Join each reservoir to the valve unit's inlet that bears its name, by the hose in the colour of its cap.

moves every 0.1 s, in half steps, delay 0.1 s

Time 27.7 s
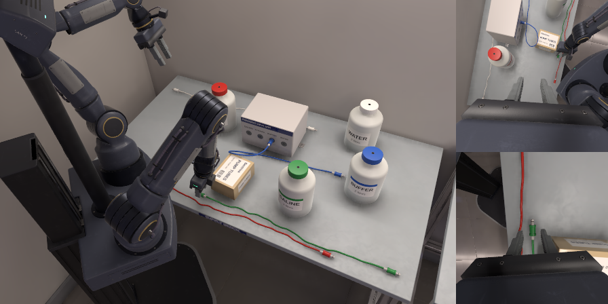C547 R460789465481598509541500591036e480659429 L439685529534593487465500406036e357632488

R497530499500508500500
R497522499500506500500
R499512498
R499506498
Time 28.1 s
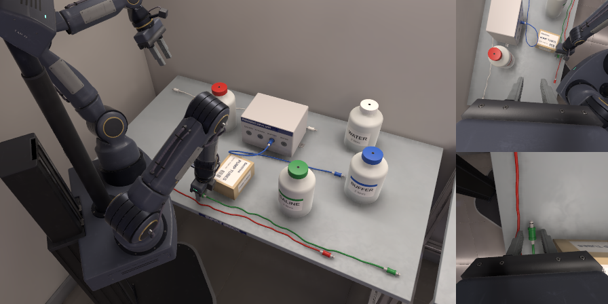C547 R460795465481598509546500589036e481664433 L439685529534593487465500406036e357632488

hold
hold
hold
hold
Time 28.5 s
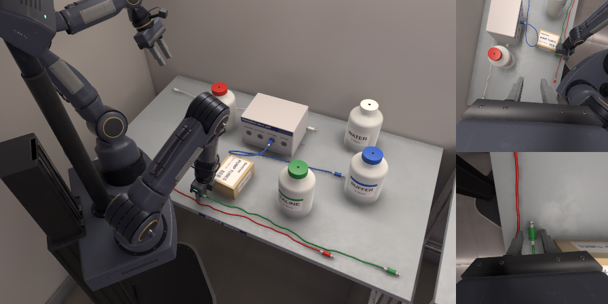C547 R460795465481598509546501589036e481664434 L439685529534593487465500406036e357632488

R499502498502500499464
hold
hold
hold
R499500498
